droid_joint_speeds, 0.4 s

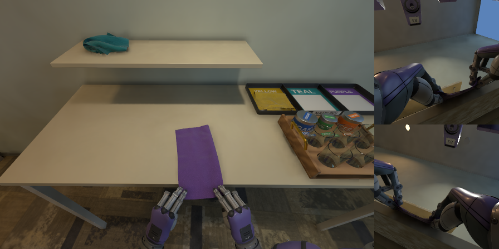R joints 53 41 -108 90 -108 -98 137, 360 -98 807, 92 37 -9, 8 3 100, 0, tips 14 37 125, 25 47 125, 7 49 126, -10 40 61. L joints 4 11 -26 88 0 60 -2, 354 18 807, 89 -45 -9, -8 4 -100, 0, tips 15 -37 126, 24 -49 125, 8 -49 127, -10 -40 64. Torso joints 413. Base. Head 0 46. Camera 174 0 1294, 70 0 -72, 0 -100 0

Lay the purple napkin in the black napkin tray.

[0.01, 0.03, 0.00, 0.06, 0.01, 0.03, -0.02, 1.00, 0.000, 0.000, 0.000, 0.000, 0.000, 0.000, 0.000, 0.000, 0.000, 0.000, 0.003, -0.008, -0.02, 0.01, 0.00, 0.06, 0.01, -0.06, 0.00, 1.00, 0.000, 0.000, 0.000, 0.000, 0.000, 0.000, 0.000, 0.000, 0.000, 0.000, 0.000, -0.011, 0.000, 0.000, 0.000, 0.000, 0.00, 0.00]
